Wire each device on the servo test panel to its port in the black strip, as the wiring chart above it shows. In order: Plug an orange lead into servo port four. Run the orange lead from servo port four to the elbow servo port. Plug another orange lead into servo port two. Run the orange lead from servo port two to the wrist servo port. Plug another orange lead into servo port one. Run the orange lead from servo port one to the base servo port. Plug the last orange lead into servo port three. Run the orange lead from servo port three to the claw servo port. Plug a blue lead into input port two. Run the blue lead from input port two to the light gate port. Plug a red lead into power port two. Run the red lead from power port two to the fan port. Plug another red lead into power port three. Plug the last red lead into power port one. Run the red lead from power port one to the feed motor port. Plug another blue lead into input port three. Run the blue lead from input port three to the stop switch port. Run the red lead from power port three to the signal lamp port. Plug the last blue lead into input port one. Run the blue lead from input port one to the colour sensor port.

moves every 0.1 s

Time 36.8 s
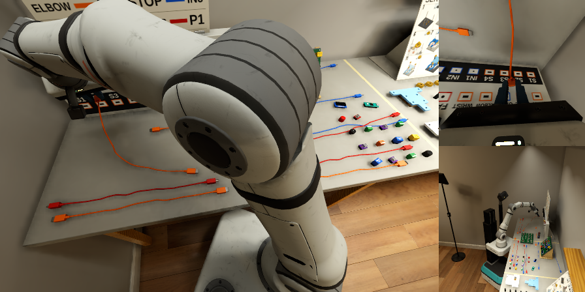C555 R410591355476584549408498460015e502525279 E521556

R532541523502515503500
R527534521502511503500
R518527521501508502500
R509518517501505500500
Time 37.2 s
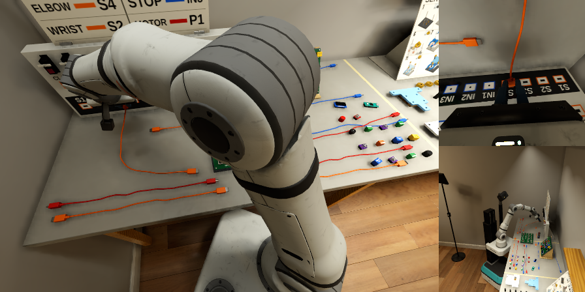C555 R421606364482582554403495476015e503526282 E521556

R504510514
R501504507500501500500
R500502503
hold
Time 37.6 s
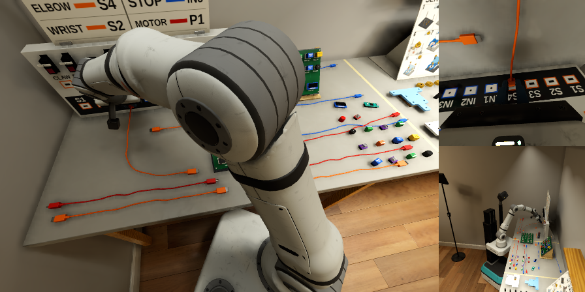C555 R422609367484582555403495478015e502527284 E521556

hold
hold
R500500501
R500502502500499500500
R500504504
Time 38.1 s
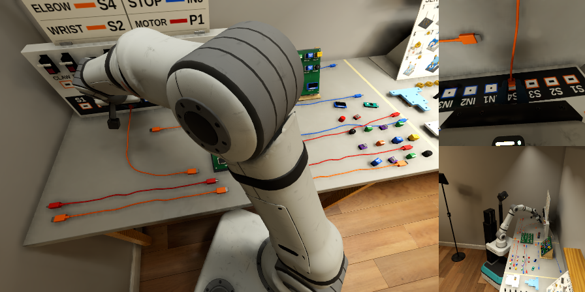C555 R422609368483582555403495478015e502527285 E521556

R500504504500499500500
R499503505
R499502505
R499501506
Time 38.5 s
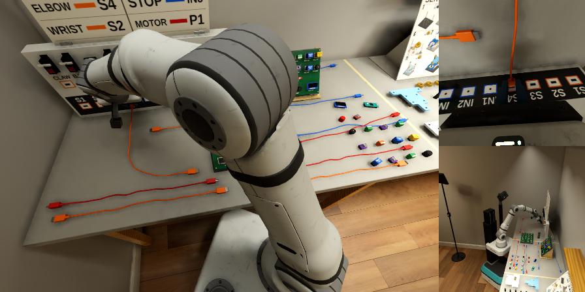C555 R421610370483582555403495477015e501528286 E521556

R499500506
R499501507
R498501509
R498500510
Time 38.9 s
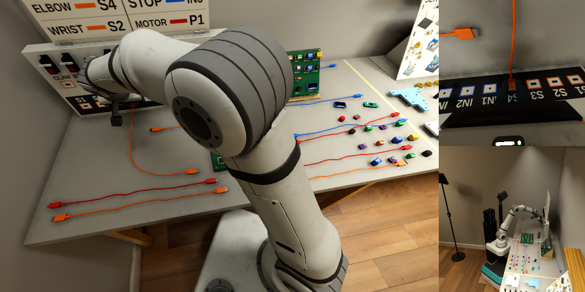C555 R421610371483582554403495477015e500529287 E521556

R498500511501500500500
R498500510
R500500501
hold
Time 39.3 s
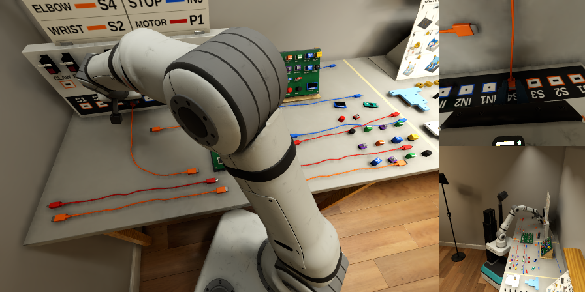C555 R421610373484583553403496477015e500530288 E521556

R500501500
hold
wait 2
R500500500500500500510
hold
